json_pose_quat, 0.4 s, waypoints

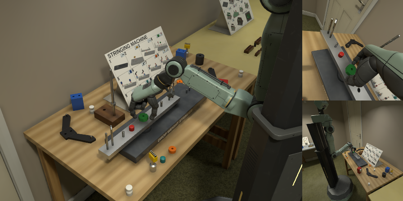R 316 336 108, 0 0 -100, 41 91 0, 32, tips 19 21 149, 20 91 150, 8 53 89, -13 48 80. Base. Camera -610 602 895, 77 -25 -59, -30 -95 1
{"arm": {"position": [0.316, 0.336, 0.108], "rotation": [0.000, 0.210, 0.978, 0.000], "gripper": 0.032, "thumb": [0.019, 0.021, 0.149], "index": [0.020, 0.091, 0.150], "middle": [0.008, 0.053, 0.089], "ring": [-0.013, 0.048, 0.080]}, "base": [0.000, 0.000, 0.000]}

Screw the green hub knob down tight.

{"arm": {"rotation": [-0.002, 0.006, 1.000, 0.002], "gripper": 0.031, "middle": [0.008, 0.053, 0.090], "ring": [-0.014, 0.048, 0.080]}}
